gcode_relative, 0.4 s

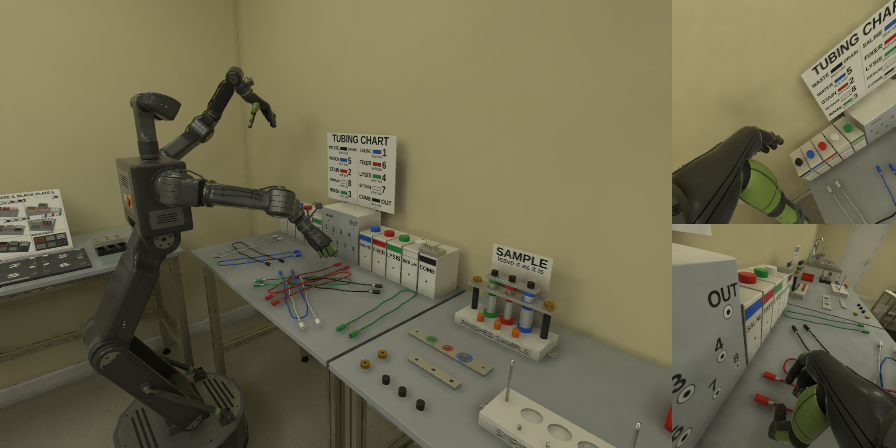R 571 -309 903, 44 -1 -90, -3 -100 0, 17, tips 17 24 106, 17 69 107, 6 43 74, -10 40 66, -21 39 60. L 517 104 1407, 0 0 -100, -100 0 0, 96, tips 15 12 123, 21 -106 124, 4 -106 125, -13 -107 122, -28 -104 102. Base. Camera -270 -1408 1445, 59 75 -28, 78 -62 -1

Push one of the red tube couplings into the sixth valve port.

T1 G91 G1 X4.8 Y-2.0 Z-10.0 A0.0 B0.0 C0.0 S17.2
T2 G91 G1 X0.7 Y0.6 Z-0.3
